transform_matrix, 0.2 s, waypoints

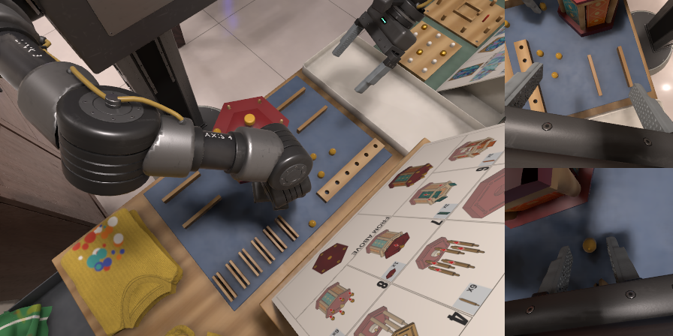R 559 -25 40, -15 10 -98, 57 82 0, 44. L 493 251 230, -15 -54 -83, -89 45 -13, 110. Base. Camera 666 -186 703, -28 23 -93, 67 74 -1
right matrix: -0.806 0.573 -0.148 0.559 0.564 0.820 0.101 -0.025 0.179 -0.002 -0.984 0.040; gripper: 0.044
left matrix: -0.439 -0.885 -0.154 0.493 -0.714 0.448 -0.538 0.251 0.546 -0.126 -0.829 0.230; gripper: 0.110
base: 0.000 0.000 0.000

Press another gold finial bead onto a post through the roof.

right matrix: -0.806 0.573 -0.147 0.557 0.564 0.820 0.101 -0.024 0.178 -0.002 -0.984 0.027
left matrix: -0.442 -0.884 -0.155 0.493 -0.714 0.451 -0.536 0.251 0.544 -0.126 -0.830 0.230
base: 0.000 0.000 0.001
